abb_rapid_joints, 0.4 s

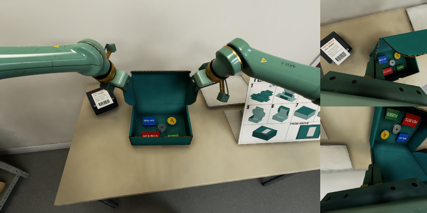R joints 80 40 -79 101 -139 81 13, 562 -141 213, 40 23 -89, -43 90 4, 2. L joints 99 40 -104 102 90 -65 63, 558 137 215, 40 -23 -89, -42 -91 4, 2. Torso joints 356. Base. Head 0 50. Camera 137 0 608, 64 0 -77, 0 -100 0
T_ROB_R: MoveAbsJ [79.9,40.4,-78.9,101.0,-139.2,81.4,13.4], vmax, fine, tool0;
T_ROB_R: g_MoveTo 1.8;
T_ROB_L: MoveAbsJ [98.7,39.7,-103.8,101.9,89.6,-65.0,62.9], vmax, fine, tool0;
T_ROB_L: g_MoveTo 1.8;
Set_torso [356.4];
Set_base [0.0,0.0,0.0];
Set_head [0.1,50.0];

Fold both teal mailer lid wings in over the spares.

T_ROB_R: MoveAbsJ [81.9,35.4,-81.9,102.5,-150.3,91.4,30.6], vmax, fine, tool0;
T_ROB_R: g_MoveTo 0.0;
T_ROB_L: MoveAbsJ [101.0,34.2,-106.6,103.4,86.2,-73.1,88.3], vmax, fine, tool0;
T_ROB_L: g_MoveTo 0.0;
